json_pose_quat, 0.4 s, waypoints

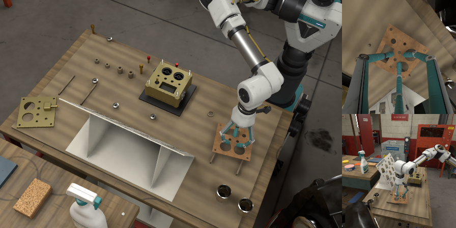R 691 -35 56, 1 0 -100, 96 29 1, 31, tips 0 -24 199, 17 11 199, -17 11 199. Base. Camera 1451 65 1250, -51 -24 -83, -51 86 7
{"arm": {"position": [0.691, -0.035, 0.056], "rotation": [0.002, 0.596, 0.803, 0.003], "gripper": 0.031, "thumb": [0.000, -0.024, 0.199], "index": [0.017, 0.011, 0.199], "middle": [-0.017, 0.011, 0.199]}, "base": [0.000, 0.000, 0.000]}

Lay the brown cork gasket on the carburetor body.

{"arm": {"position": [0.673, -0.099, 0.120], "rotation": [0.014, 0.284, 0.959, 0.005], "gripper": 0.016, "thumb": [0.000, -0.019, 0.199], "index": [0.014, 0.008, 0.198], "middle": [-0.014, 0.008, 0.198]}}
